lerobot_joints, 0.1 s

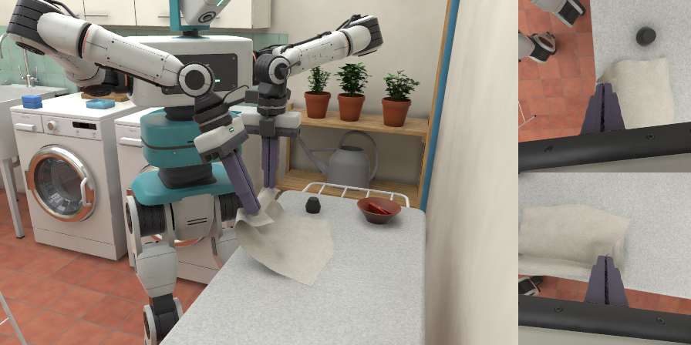R joints 117 24 -119 98 -76 48 21, 531 -27 996, 28 30 -91, 73 -68 0, 2. L joints 112 28 -107 113 106 -77 41, 384 85 976, 0 1 -100, 64 77 0, 2. Torso joints 373. Camera 1225 -338 1345, -85 40 -35, 42 91 1
{"right_j1.pos": 116.8, "right_j2.pos": 24.4, "right_j3.pos": -118.7, "right_j4.pos": 97.7, "right_j5.pos": -75.8, "right_j6.pos": 48.2, "right_j7.pos": 20.9, "right_grip.pos": 1, "left_j1.pos": 111.9, "left_j2.pos": 28.0, "left_j3.pos": -107.2, "left_j4.pos": 112.8, "left_j5.pos": 105.6, "left_j6.pos": -77.2, "left_j7.pos": 40.6, "left_grip.pos": 1, "t1.pos": 373.1}

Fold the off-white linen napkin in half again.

{"right_j1.pos": 116.9, "right_j2.pos": 25.0, "right_j3.pos": -119.0, "right_j4.pos": 98.7, "right_j5.pos": -76.3, "right_j6.pos": 48.0, "right_j7.pos": 21.2, "right_grip.pos": 1, "left_j1.pos": 111.4, "left_j2.pos": 27.5, "left_j3.pos": -107.3, "left_j4.pos": 113.3, "left_j5.pos": 105.2, "left_j6.pos": -76.6, "left_j7.pos": 41.5, "left_grip.pos": 4, "t1.pos": 373.2}
